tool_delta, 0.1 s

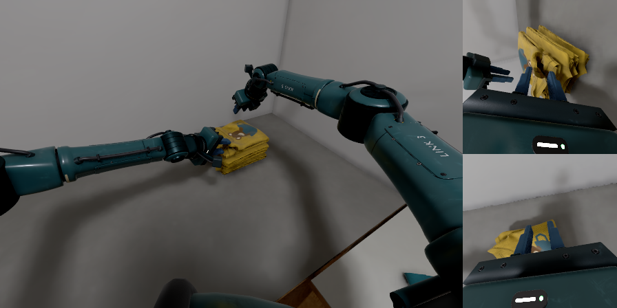R 35 323 681, -31 76 56, 85 -3 52, 30. L -26 370 498, 54 50 68, -55 82 -16, 32. Base. Head -14 39. Camera 1265, 0 63 78, 100 0 0

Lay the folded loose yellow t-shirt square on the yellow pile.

R500500500 L498500503500500500500 B500500500 E500501
